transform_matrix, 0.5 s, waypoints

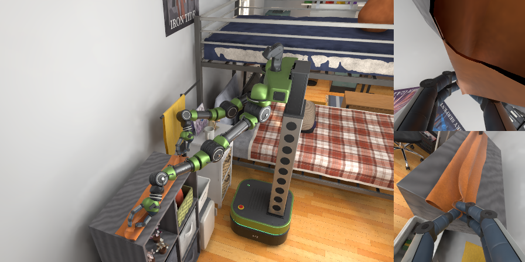R 490 472 967, 12 74 -66, 76 36 54, 0, tips 0 -6 145, 12 2 146, -12 3 147. L 464 1039 980, 41 86 -30, -71 10 -69, 0, tips 0 4 145, 12 -3 146, -12 -3 146. Camera -140 1653 1985, 33 -77 -54, -93 -38 -3
right matrix: -0.633 0.765 0.118 0.490 0.567 0.356 0.743 0.472 0.526 0.537 -0.659 0.967; gripper: 0.000; thumb: 0.000 -0.006 0.145; index: 0.012 0.002 0.146; middle: -0.012 0.003 0.147
left matrix: 0.567 -0.713 0.412 0.464 -0.496 0.103 0.862 1.039 -0.657 -0.693 -0.296 0.980; gripper: 0.000; thumb: 0.000 0.004 0.145; index: 0.012 -0.003 0.146; middle: -0.012 -0.003 0.146

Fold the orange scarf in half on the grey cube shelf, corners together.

right matrix: -0.654 0.743 0.144 0.497 0.565 0.353 0.746 0.484 0.503 0.569 -0.651 0.974; gripper: 0.042; thumb: 0.000 -0.029 0.145; index: 0.012 0.029 0.146; middle: -0.012 0.029 0.146
left matrix: 0.593 -0.679 0.432 0.474 -0.496 0.115 0.861 1.038 -0.635 -0.725 -0.269 0.981; gripper: 0.042; thumb: 0.000 0.030 0.145; index: 0.012 -0.028 0.146; middle: -0.012 -0.028 0.146
